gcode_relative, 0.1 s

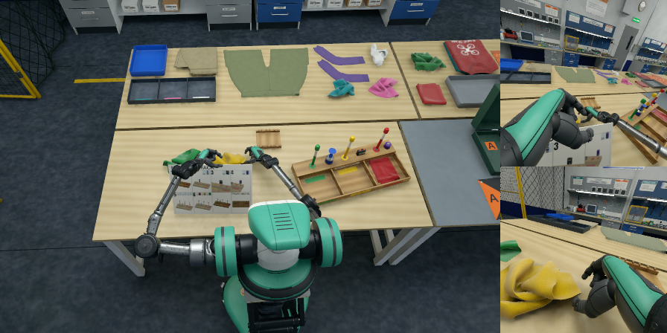R 716 62 34, 20 53 -82, 96 5 27, 26, tips 15 19 124, 15 75 125, 7 44 74, -10 40 66, -21 39 60. L 481 206 368, 4 -77 -64, -99 4 -11, 17, tips 15 -25 124, 15 -69 126, 6 -43 74, -10 -41 66, -21 -39 59. Base. Camera -418 153 1725, 53 -5 -84, -9 -100 0

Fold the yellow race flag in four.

T1 G91 G1 X1.1 Y3.4 Z-1.9 A0.0 B0.0 C0.0 S21.9
T1 M100 (thumb) 0.0 3.6 -0.5
T1 M100 (index) 0.0 -3.5 -0.5
T1 M100 (ring) 0.0 0.0 -1.0
T1 M100 (little) -0.1 0.0 -1.0
T2 G91 G1 X0.0 Y0.0 Z0.0 A0.0 B0.0 C0.0 S16.8
